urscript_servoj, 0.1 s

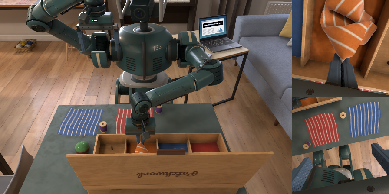R joints 144 38 -92 95 -41 115 -112, 312 -163 392, 0 0 -100, 0 -100 0, 110. L joints 101 8 -103 78 -77 81 -112, 484 -19 58, 0 0 -100, -1 -100 0, 2. Torso joints 255. Base. Camera 1060 -9 746, -79 1 -62, 2 100 0
servoj([2.5176, 0.6623, -1.5981, 1.6561, -0.7206, 2.0100, -1.9552]) # right
rq_move(0) # right
servoj([1.7655, 0.1331, -1.7937, 1.3611, -1.3395, 1.4181, -1.9583]) # left
rq_move(249) # left
set_torso([0.255])
set_base([0.000, 0.000, 0.0000])

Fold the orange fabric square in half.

servoj([1.8037, 0.1370, -1.7636, 1.3410, -1.3092, 1.4682, -1.9792]) # left
rq_move(255) # left
set_base([0.000, 0.000, 0.0001])
